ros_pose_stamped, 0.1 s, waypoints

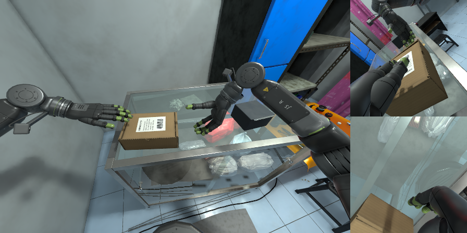R 513 -4 104, -18 92 -34, 0 -35 -94, 96, tips 15 -11 123, 21 101 126, 4 105 126, -13 103 122, -28 103 103. L 440 320 78, 11 -26 -96, -28 92 -28, 28, tips 55 -104 74, 27 -144 97, 4 -150 105, -18 -145 98, -40 -123 85. Base. Head 8 32. Camera 186 14 423, 71 12 -69, 14 -99 -3
right_pose: {position: {x: 0.5128, y: -0.0036, z: 0.1040}, orientation: {x: -0.818, y: -0.052, z: 0.077, w: 0.567}}
right_gripper: {position: 0.0960}
right_thumb: {thumb_x: 0.0149, thumb_y: -0.0108, thumb_z: 0.1233}
right_index: {index_x: 0.0208, index_y: 0.1012, index_z: 0.1256}
right_middle: {middle_x: 0.0038, middle_y: 0.1051, middle_z: 0.1255}
right_ring: {ring_x: -0.0126, ring_y: 0.1028, ring_z: 0.1215}
right_little: {little_x: -0.0277, little_y: 0.1034, little_z: 0.1028}
left_pose: {position: {x: 0.4402, y: 0.3196, z: 0.0777}, orientation: {x: -0.149, y: 0.979, z: -0.135, w: 0.033}}
left_gripper: {position: 0.0280}
left_thumb: {thumb_x: 0.0553, thumb_y: -0.1039, thumb_z: 0.0744}
left_index: {index_x: 0.0271, index_y: -0.1436, index_z: 0.0968}
left_middle: {middle_x: 0.0043, middle_y: -0.1502, middle_z: 0.1046}
left_ring: {ring_x: -0.0179, ring_y: -0.1449, ring_z: 0.0976}
left_little: {little_x: -0.0397, little_y: -0.1229, little_z: 0.0853}
base: {forward: 0.0000, left: 0.0000, turn_left: 0.000}
head: {pan: 0.139, tilt: 0.559}

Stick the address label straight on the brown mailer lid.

right_pose: {position: {x: 0.5100, y: -0.0325, z: 0.1298}, orientation: {x: -0.818, y: -0.052, z: 0.077, w: 0.567}}
right_thumb: {thumb_x: 0.0147, thumb_y: -0.0119, thumb_z: 0.1227}
right_index: {index_x: 0.0209, index_y: 0.1062, index_z: 0.1238}
right_middle: {middle_x: 0.0039, middle_y: 0.1059, middle_z: 0.1255}
right_ring: {ring_x: -0.0126, ring_y: 0.1065, ring_z: 0.1218}
right_little: {little_x: -0.0277, little_y: 0.1048, little_z: 0.1025}
left_pose: {position: {x: 0.4149, y: 0.3506, z: 0.1075}, orientation: {x: -0.196, y: 0.973, z: -0.117, w: 0.031}}
left_gripper: {position: 0.0294}
left_thumb: {thumb_x: 0.0553, thumb_y: -0.1038, thumb_z: 0.0745}
left_index: {index_x: 0.0272, index_y: -0.1436, index_z: 0.0967}
left_middle: {middle_x: 0.0043, middle_y: -0.1535, middle_z: 0.1015}
left_ring: {ring_x: -0.0180, ring_y: -0.1448, ring_z: 0.0977}
left_little: {little_x: -0.0394, little_y: -0.1226, little_z: 0.0852}
base: {forward: 0.0000, left: 0.0006, turn_left: -0.001}
head: {pan: 0.144, tilt: 0.556}
